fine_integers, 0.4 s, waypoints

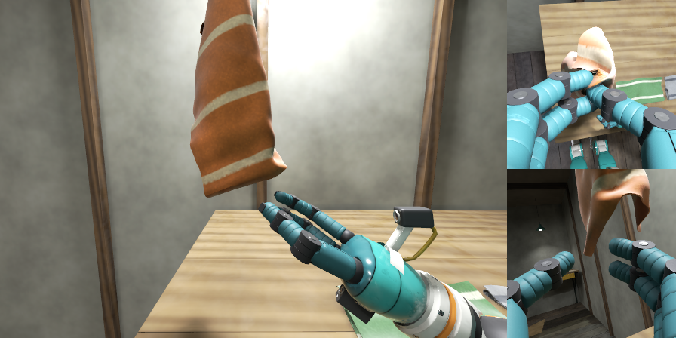R 405 -31 1034, 37 81 46, 93 -34 -15, 30, tips 0 -24 145, 12 23 146, -12 23 146. L 470 52 1451, 51 -18 -84, -19 -98 10, 0, tips 0 4 143, 12 -7 145, -12 0 143. Base. Head 0 6. Camera 200 0 1107, 99 0 -11, 0 -100 0
40523,-3062,103384,-11035,-5837,-16272,2999,0,-2402,14544,1152,2309,14626,-1152,2305,14640,47025,5204,145141,28682,-2300,8219,0,0,442,14259,1152,-681,14531,-1152,-37,14308,0,0,0,-15,1062

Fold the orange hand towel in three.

41801,-392,103300,-10023,-4517,-15170,3439,0,-2569,14519,1152,2469,14626,-1151,2465,14639,47020,5189,145143,28674,-2302,8218,0,0,-531,13741,1152,318,14080,-1151,368,14104,-49,-2,0,-15,1082
